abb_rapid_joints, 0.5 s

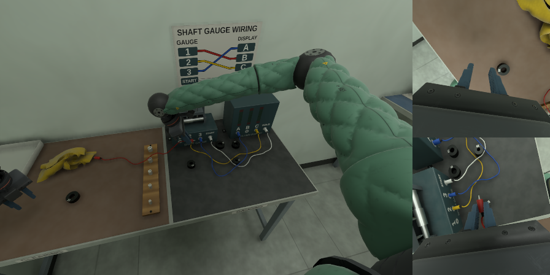R joints 89 26 -106 104 -98 99 -6, 702 -62 177, -3 -42 -91, -100 7 0, 12. L joints 66 85 -86 122 69 -73 90, 571 539 133, 9 10 -99, 76 -65 0, 35. Torso joints 824. Base. Camera 143 -12 736, 70 -16 -70, -22 -98 1
T_ROB_R: MoveAbsJ [89.2,25.7,-105.7,104.3,-98.0,99.1,-6.5], vmax, fine, tool0;
T_ROB_R: g_MoveTo 12.3;
T_ROB_L: MoveAbsJ [65.8,85.4,-86.2,121.7,68.6,-73.1,89.8], vmax, fine, tool0;
T_ROB_L: g_MoveTo 35.5;
Set_torso [823.9];
Set_base [0.0,0.0,0.0];

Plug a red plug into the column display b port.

T_ROB_R: MoveAbsJ [89.9,29.5,-105.9,110.1,-98.2,99.7,-5.1], vmax, fine, tool0;
T_ROB_R: g_MoveTo 0.0;
T_ROB_L: MoveAbsJ [65.8,85.4,-86.4,121.6,68.6,-73.0,89.8], vmax, fine, tool0;
Set_base [0.1,0.0,0.0];
